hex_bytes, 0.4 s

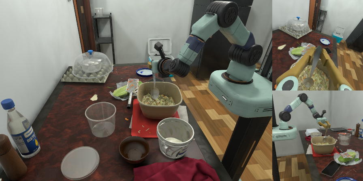R 74 295 719, -30 31 90, 95 3 30, 13. Camera 1281, -1 51 86, 100 1 0

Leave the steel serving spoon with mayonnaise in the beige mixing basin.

7A98F996B7285F98BAFFF
